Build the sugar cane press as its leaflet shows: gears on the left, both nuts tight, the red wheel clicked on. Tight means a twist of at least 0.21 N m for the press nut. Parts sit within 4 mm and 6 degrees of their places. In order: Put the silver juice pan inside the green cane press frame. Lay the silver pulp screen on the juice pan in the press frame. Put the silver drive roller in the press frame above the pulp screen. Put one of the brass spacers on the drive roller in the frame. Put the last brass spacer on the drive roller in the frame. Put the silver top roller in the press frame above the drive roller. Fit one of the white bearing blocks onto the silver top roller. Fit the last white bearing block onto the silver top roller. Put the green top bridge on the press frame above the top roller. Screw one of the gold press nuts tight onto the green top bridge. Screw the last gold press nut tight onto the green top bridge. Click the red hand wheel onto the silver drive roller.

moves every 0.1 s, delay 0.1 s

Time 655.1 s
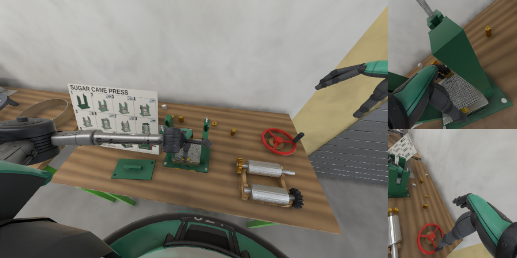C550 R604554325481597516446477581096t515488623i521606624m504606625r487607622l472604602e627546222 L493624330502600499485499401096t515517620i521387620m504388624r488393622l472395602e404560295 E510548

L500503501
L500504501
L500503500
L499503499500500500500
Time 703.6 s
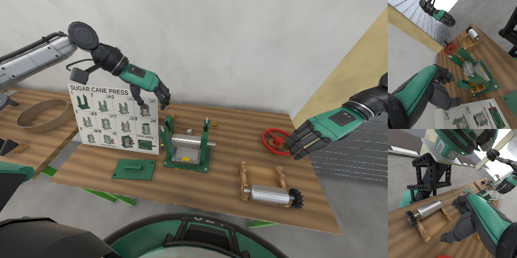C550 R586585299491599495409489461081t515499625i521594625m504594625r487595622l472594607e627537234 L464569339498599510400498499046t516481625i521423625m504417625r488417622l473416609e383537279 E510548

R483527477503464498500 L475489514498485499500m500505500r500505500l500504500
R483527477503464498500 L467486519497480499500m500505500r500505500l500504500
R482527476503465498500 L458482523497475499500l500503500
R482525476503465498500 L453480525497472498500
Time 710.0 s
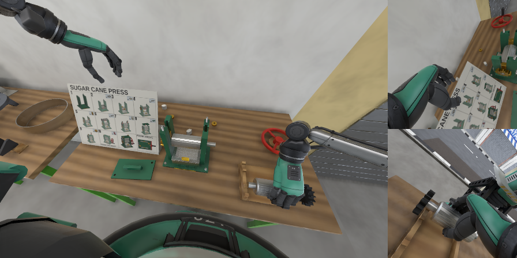C550 R572615280500600500484500401049t516512625i521576625m504576625r487576621l472573609e623548244 L428553358501600500428500431042t515481625i521424625m504425625r488424622l473422609e378531269 E510548

hold
hold
hold
R499493499
R499488500500501500500
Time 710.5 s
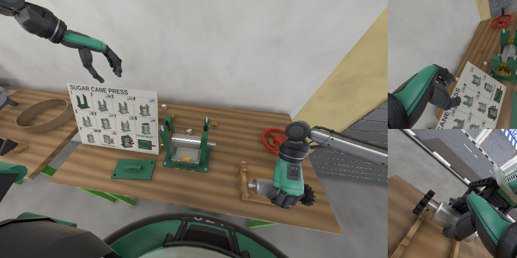C550 R572615280500600500484500401049t516512625i521576625m504576625r487576621l472573609e623547244 L428553358501600500428500431042t515481625i521424625m504425625r488424622l473422609e378531269 E510548

R495479502500505500500t498532493r501497500
R491471505500509500500
R485460509501515500500
R481451512501520500500
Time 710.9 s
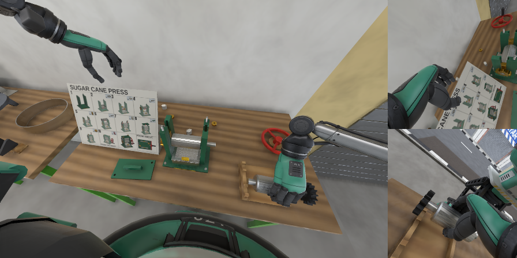C550 R570608281500600499478499402049t515512625i521576625m504576625r487577622l472574609e623546244 L428553358501600500428500431042t515481625i521424625m504425625r488424622l473422609e378531270 E510548

R479445513500524500500
R478444513500525500500e500485506
R478443513500524500500e500483507
R477444514500524501500e499485508
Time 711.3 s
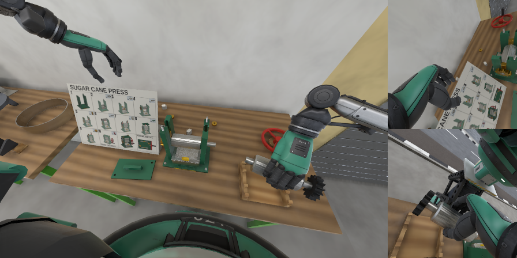C550 R562589286500600500449500414049t515512625i521576625m504576625r488577622l472574609e623541246 L428553358501600500428500431042t515481625i521424625m504425625r488424622l473422609e378531270 E510548

R475447515500527501500e499488507
R472453517500530500500e499487507
R470463518501533500500e498488507
R469473518501533500500e499491505
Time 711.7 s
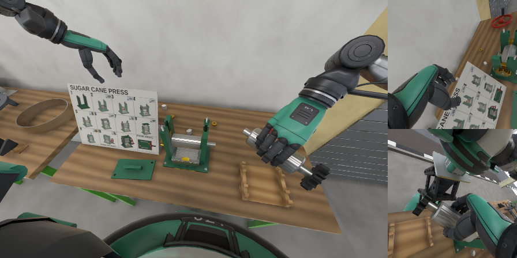C550 R553569292500600499422500438049t515512625i521576625m504576625r488577622l472574609e623536250 L428554358501600500428500431042t515481625i521424625m504425625r488424622l473422609e378531270 E510548

R474485515500529501500e499495504
R479491512500524501500e499496503 Le499499499
R482497510501520500500e501498500
R482496510502520500500e499496502
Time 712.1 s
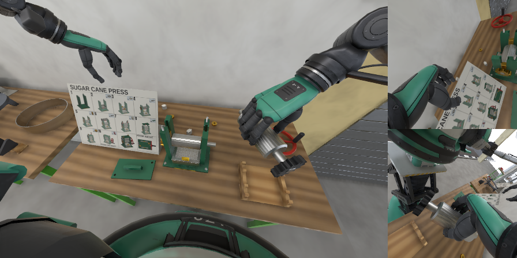C550 R542562298500600499403499474049t514512625i521576625m504576625r488577622l472574609e622533252 L428554358501600500428500431042t515481625i521424625m504425625r488424622l473422609e378530269 E510548

R477498513501525500500e498496505
R472498516501531500500e496495509
R468496519501534500500t501532493i499482496m501489498r500496499l501498500e493491514
R467496519501535500500
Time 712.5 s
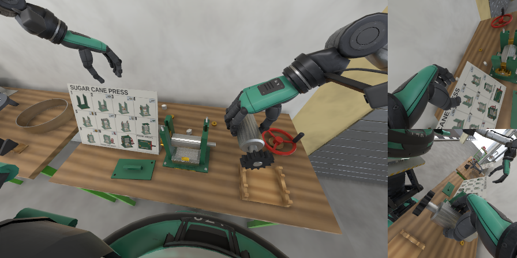C550 R533562303500600499400500508049t514512625i521576625m504576625r488577622l472574609e621532254 L428553358501600500428500431042t515481625i521424625m504425625r488424622l473422609e378530269 E510548

R466496519501536500500
R466497518501536501500
R467496519502536501500
R467496519502536500500
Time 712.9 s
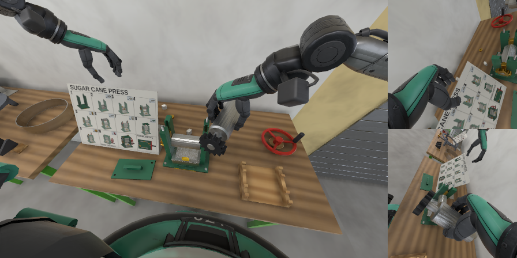C550 R520562311500600498416501555049t515512625i521576625m504576626r487576622l473573609e615528263 L428554358501600500428500431042t515481625i521424625m504425625r488424622l473422609e378530269 E510548

R467496519501536499500e462482538
R466497519501536499500e456480538
R467496520502536500500e449482536
R467497520502536500500e445485533
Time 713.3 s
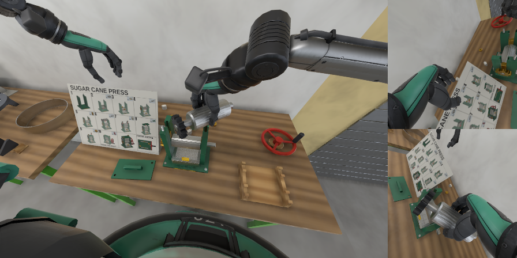C550 R507562319500600498453501588049t515512625i521576625m504576626r487576622l473573609e602522278 L428554358501600500428500431042t515481625i521424625m504425625r488424622l473422609e378530269 E510548

R469499519501535499500e443489529
R472503517501532499500e444493523
R478514513501525499500e455499516
R485524509502518499500e468505510
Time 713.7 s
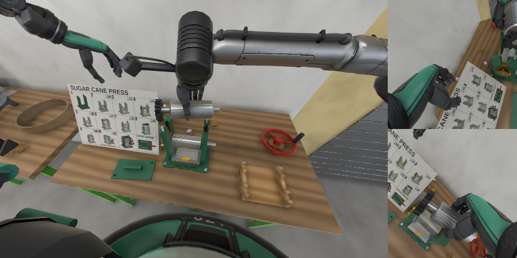C550 R494564327499600499499501600049t515512625i521576625m504576626r487576622l473573609e580518290 L428554358501600500428500431042t515481625i521424625m504425625r488424622l473422609e378530269 E510548

R493529505501510499500t501532493l499499500e480512507
R498527501501504500500e491512504 Le500499500
R501519499500501500500e497511502
Re499501500
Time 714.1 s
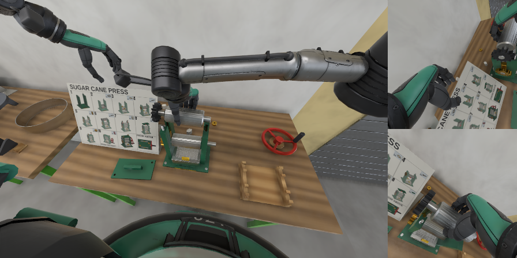C550 R490575329500600499516501599049t515512625i521576625m504576626r487576621l472573609e571521293 L428554358501600500428500431042t515481625i521424625m504425625r488424622l473422609e378530269 E510548

hold
hold
hold
hold
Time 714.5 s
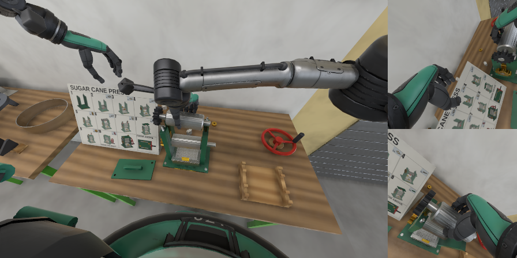C550 R490577329500600500516500599049t515512625i521576625m504576626r487576621l472573609e571523293 L428554358501600500428500431042t515481625i521424625m504425625r488424622l473422609e378530269 E510548

hold
R501495499
R502495499
L500499499
hold
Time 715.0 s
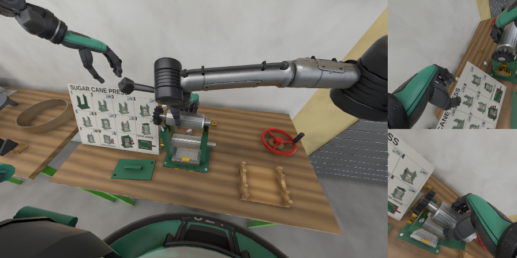C550 R490577329500600500516500599049t515512625i521576625m504576626r487576621l472573609e571523293 L428554358501600500428500431042t515481625i521424625m504425625r488424622l473422609e378530269 E510548

hold
R499497499500500499500
R498499499500499496500
R497501499499499495500
R498502499m500489496r500497500l501498500
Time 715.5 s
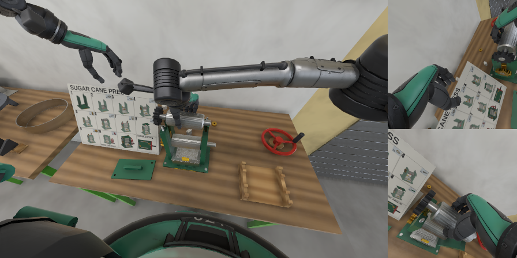C550 R490577329502600500516500599049t515512625i521576625m504576626r487576621l472572609e570523293 L428554358501600500428500431042t515481625i521424625m504425625r488424622l473422609e378530269 E510548

R499502499
R501502499
R501502499
R501502499
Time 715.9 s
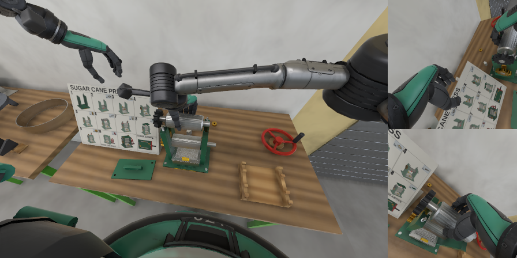C550 R490580329504600499515501599049t515512625i521576625m504576626r487576622l473572609e569523294 L428554358501600500428500431042t515481625i521424625m504425625r488424622l473422609e378530269 E510548

R500503499
R500503499
R500503499
R500502499
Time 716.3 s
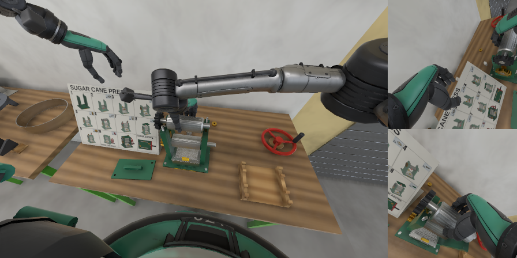C550 R490582329504600499515501599049t515512625i521576625m504576626r487576622l473572609e569525294 L428554358501600500428500431042t515481625i521424625m504425625r488424622l473422609e378530269 E510548

R500502499e500499500
R500502499e500499500
R500501500e500499500
hold
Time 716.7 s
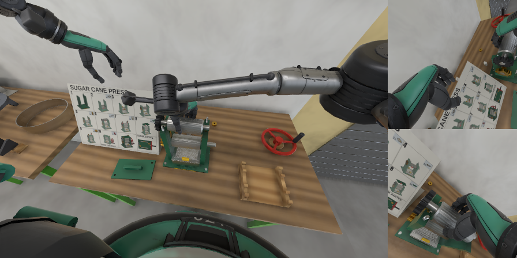C550 R490584329504600499515500599049t515512625i521576625m504576626r487576622l473572609e568525294 L428554358501600500428500431042t515481625i521424625m504425625r488424622l473422609e378530269 E510548

R500497499
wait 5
R500497499
hold
hold
hold
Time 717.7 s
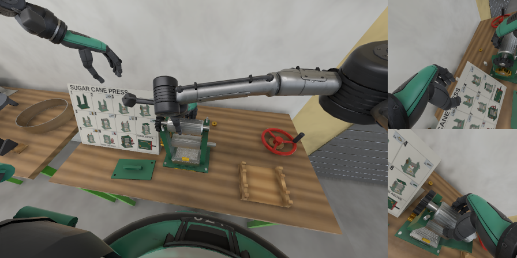C550 R490585329504600499515501599049t515512625i521576625m504576626r487576622l473572609e568525294 L428554358501600500428500431042t515481625i521424625m504425625r488424622l473422609e378530269 E510548

R500508498m501489496r500496500l499499500
R500518498
R500523498500500500500
R499518498
R499511498
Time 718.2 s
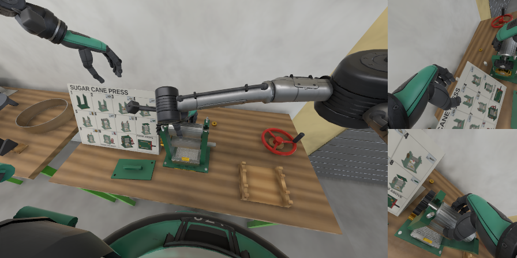C550 R490592329505600499515501599049t515512625i521576625m505576625r487576622l472572609e568529294 L428554358501600500428500431042t515481625i521424625m504425625r488424622l473422609e378530269 E510548

R500506498e499501500
R500502498e499499500
Re500499500
hold
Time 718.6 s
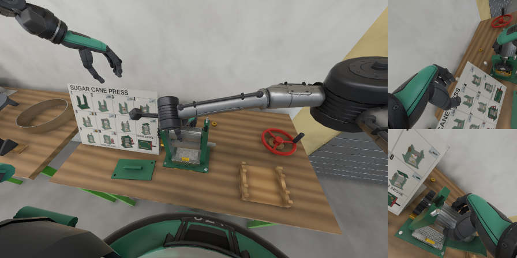C550 R490596329504600499515500599049t515512625i521576625m505576625r487576622l472572609e567530294 L428554358501600500428500431042t515481625i521424625m504425625r488424622l473422609e378530269 E510548

hold
hold
R500497499t502532493r500495499l501498500
hold
hold
R500497499
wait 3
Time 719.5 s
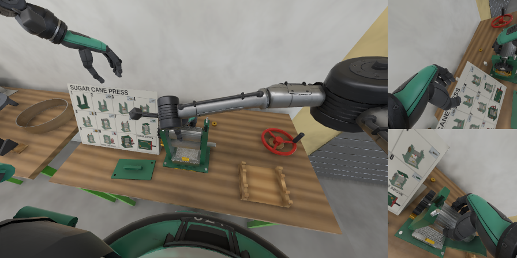C550 R490596329504600499515500599049t515512625i521576625m505576625r487576622l472572610e567530294 L428554358501600500428500431042t515481625i521424625m504425625r488424622l473422609e378530269 E510548

hold
R500500499t501523496i500487498m500492498r500497499l500499500
Rt500507500i500496500m500498500r500499500l500499500
R500501498t500499500i500501500m500501500r500501500l500501500
Rt500499500i500501500m500501500r500502500l500502500
Rt500499500i500502500m500502500r500502500l500503500
Rt500498500i500502500m500502500r500502500l500503500
Rt500495500i500506500m500506500r500507500l500508500
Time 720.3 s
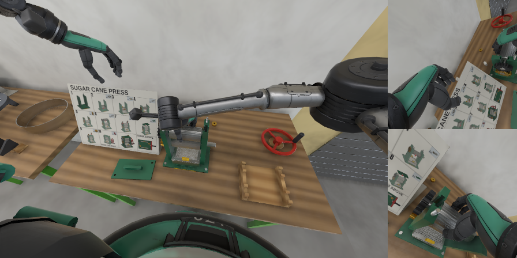C550 R490596329504600499515500599054t515510625i521579626m505578626r487578622l472574610e567531294 L428554358501600500428500431042t515481625i521424625m504425625r488424622l473422609e378530269 E510548

Rt500492499i500512499m500512499r500512500l500516499
Ri500512500m500512500r501512499l500516498
Rt500496500i500507500m500507500
Rl500504499
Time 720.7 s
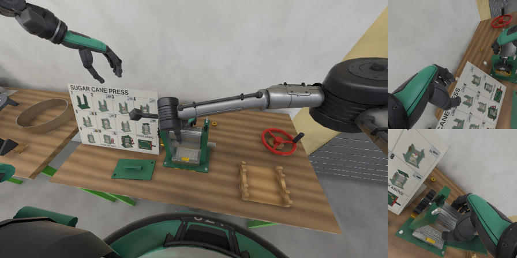C550 R490596329504600499515500599071t515503624i521589625m505589625r487589622l472589609e567531295 L428554358501600500428501431042t515481625i521424625m504425625r488424622l473422609e378530269 E510548

hold
hold
hold
R500496500
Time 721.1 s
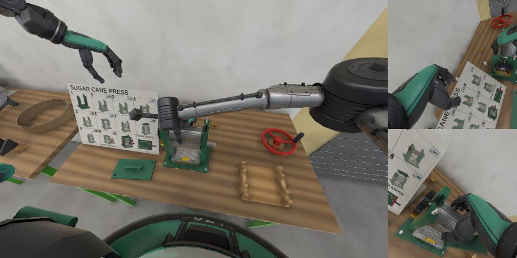C550 R490596329504600499515500599075t515502625i521591626m505591626r488592621l472593608e567531295 L428554358501600500428501431042t515481625i521424625m504425625r488424622l473422609e378530269 E510548

R500486500
R500473500
R501459500
R500451500e503476498
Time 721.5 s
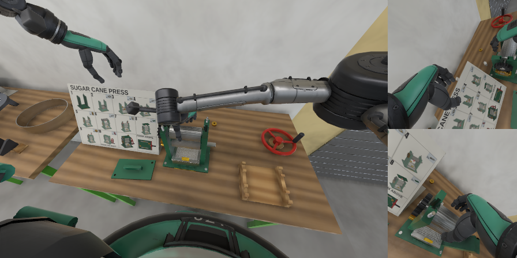C550 R490589329504600499515500599075t515502625i521591626m505591626r488592621l472593608e568529294 L428554358501600500428500431042t515481625i521424625m504425625r488424622l473422609e378530269 E510548

R500455500
R500466500
R500483500
R500494501
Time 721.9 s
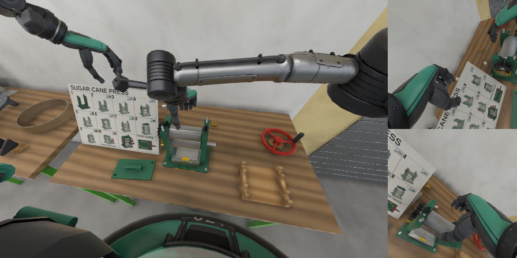C550 R490573329504600499515500599075t515502625i521591626m505591626r488592621l472593608e569521294 L428554358501600500428501431042t515481625i521424625m504425625r488424622l473422609e378530270 E510548

hold
hold
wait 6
R500500500t500499500i499503500m499493498r500498500
Rt500494500i497507500m500473489r500479496l501490503
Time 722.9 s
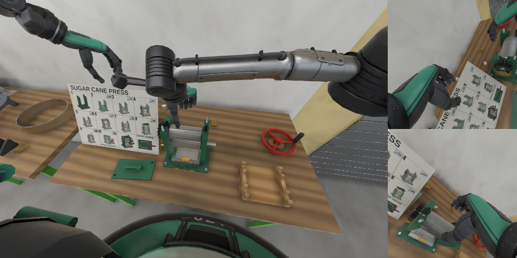C550 R490573329504600499515500599075t515502625i521591626m505591626r488592621l472593608e569520294 L428554358501600500428500431042t515481625i521424625m504425625r488424622l473422609e378530269 E510548

Rt500489499i495510499m501460471r501459480l505464498
Rt500488499i495509499m502462459r502453457l507446476
Ri497507498m503478461r502468453l505458455
Rm502492478r501488469l502481455
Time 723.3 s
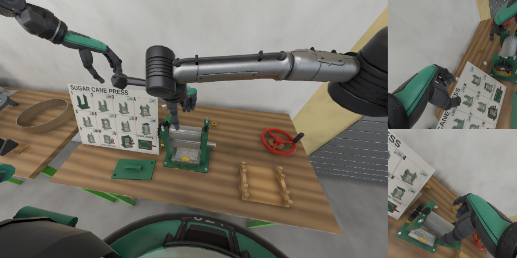C550 R490573329504600499515500599070t515492624i516602625m505551598r488552602l477557606e569520294 L428554358501600500428501431042t515481625i521424625m504425625r488424622l473422609e378530269 E510548

Rm500498493r501498488l500499475
Rm500500496l500501491
Rr500500498l500501497
R501500501500499500500t500506501i499493502r500500495
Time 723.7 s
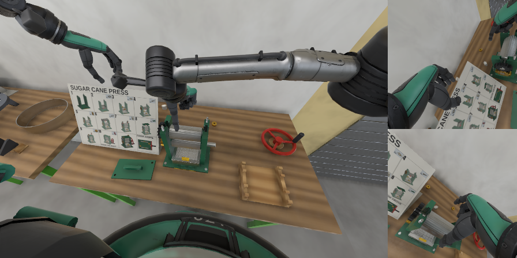C550 R490573329504600499515500599071t515489623i515605624m506543577r490540571l479539562e569520294 L428554358501600500428501431042t515481625i521424625m504425625r488424622l473422609e378530269 E510548

R502500510498494502500t500512501i499486502
R504500521497487505500t501515501i500483502
R506500533495480507500t500513500i500487500
R507501541493475509500t500512500i500490500
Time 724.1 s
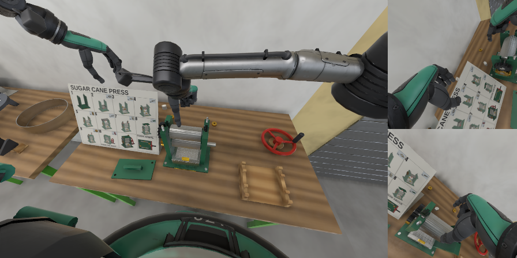C550 R490573333502600497507503600054t515499624i515592626m506544574r490540566l478539560e572522293 L428554358501600500428501431042t515481625i521424625m504425625r488424622l473422609e378530270 E510548

R507500540493476509500t500513500i500489500
R506501534495479507500t500505500i500497500e509511498
R504502525496484505500t501512499i501489499m500500498r500501498l501500498
R502505520497487504500t500501500i500497500m500500501r500501500l501500500
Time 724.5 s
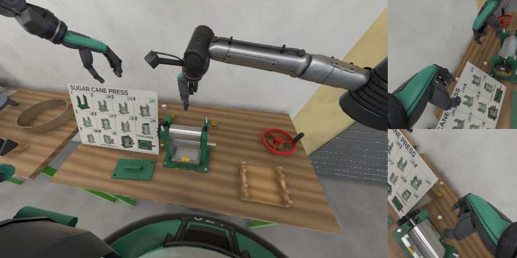C550 R492573348493599487474511596034t515513624i515580626m506544574r490540566l478539560e578527292 L428554358501600500428500431042t515481625i521424625m504425625r488424622l473422609e378530269 E510548

R501513515497491503500t500503500i500496500m500500501
R502524511497493502500t500505500i500493500m500500501l500499500
R502538510498494502500t501515498i502484497m500500497r500500497l500500497
R501549510498494502500t499500500i500501500m500499500r500500501l500499500
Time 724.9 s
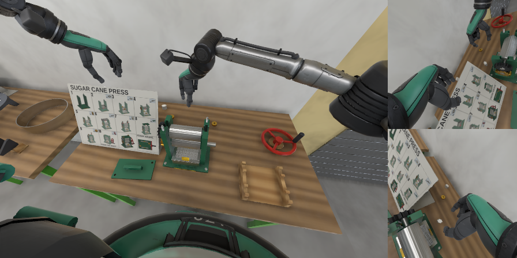C550 R493578354492598481460514591027t515517624i515575625m506544574r490541566l479539560e577532292 L428554358501600500428501431042t515481625i521424625m504425625r488424622l473422609e378530269 E510548

R501557510498493501500t499495500m500500501r500500501l500500501e490527500
R501559510498493501500e487527499
R501559510498493501500e483528499
R502557509498494501500e480529497
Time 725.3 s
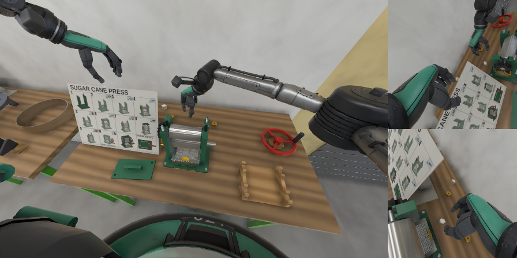C550 R494599359492597477451516586026t515518624i515575625m506543574r490540566l479539560e573543292 L428554358501600500428500431042t515481625i521424625m504425625r488424622l473422609e378530269 E510548

R501548507499496501500e481524497
R501536504500498501500
R500521501500499500500
hold
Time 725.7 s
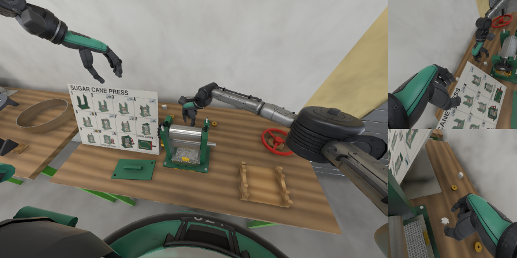C550 R494619362492596474446517582028t514517624i515576625m506544575r490540566l479539560e565553291 L428554358501600500428500431042t515481625i521424625m504425625r488424622l473422609e378530269 E510548

hold
hold
hold
R501509500500503500500
